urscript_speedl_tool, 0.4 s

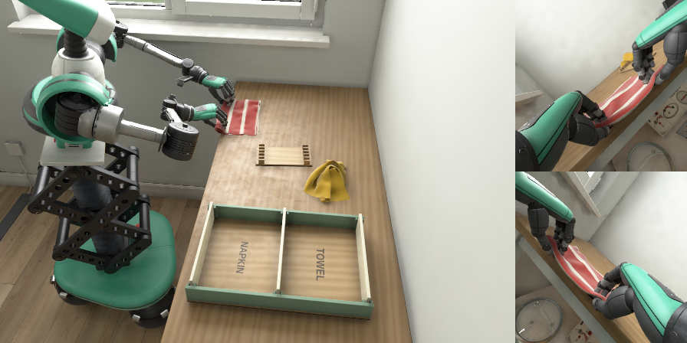R -142 954 1374, 50 85 17, 81 -53 27, 7, tips 15 34 124, 21 57 126, 4 56 126, -13 54 122, -28 57 109. L -123 953 1522, 47 85 -23, -77 53 37, 5, tips 15 -36 125, 21 -55 126, 4 -56 126, -13 -54 122, -28 -57 110. Base. Camera 975, 0 66 75, 100 0 0

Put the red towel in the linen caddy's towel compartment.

speedl(in_tool([0.001, -0.002, 0.000, 0.00, 0.00, 0.00]), a=5) # right
rq_move(255) # right
set_thumb([0.000, 0.012, 0.001]) # right
set_index([0.000, -0.016, -0.002]) # right
set_middle([0.000, -0.017, -0.001]) # right
set_ring([0.000, -0.010, -0.002]) # right
set_little([-0.001, -0.013, 0.000]) # right
speedl(in_tool([0.000, 0.001, -0.001, 0.00, 0.00, 0.00]), a=5) # left
rq_move(255) # left
set_thumb([0.000, -0.008, 0.001]) # left
set_index([0.000, 0.010, -0.003]) # left
set_middle([0.000, 0.015, 0.000]) # left
set_ring([0.000, 0.010, -0.002]) # left
set_little([0.000, 0.012, 0.000]) # left
set_base([0.000, 0.000, 0.000])
